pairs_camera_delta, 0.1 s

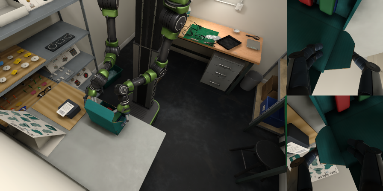R -400 80 1146, -26 93 25, 77 35 -53, 62, tips 0 -41 146, 12 39 147, -12 39 146. L -182 183 1087, -45 85 29, 89 44 8, 63, tips 0 41 146, 12 -39 147, -12 -39 147. Base. Camera 1979, 6 -59 -80

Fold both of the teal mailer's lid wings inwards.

R: position x=+32 y=-8 z=+5 rotation rx=-0.5 ry=-4.1 rz=-5.7 grip=-2 thumb thumb_x=+0 thumb_y=+3 thumb_z=-1 index index_x=+0 index_y=+0 index_z=+0 middle middle_x=+0 middle_y=+0 middle_z=+0 | L: position x=-9 y=-27 z=+16 rotation rx=-0.9 ry=+3.1 rz=+5.7 grip=-2 thumb thumb_x=+0 thumb_y=-3 thumb_z=+0 index index_x=+0 index_y=+0 index_z=+0 middle middle_x=+0 middle_y=+0 middle_z=-1 | base forward=+0 left=+0 turn_left=+0.0
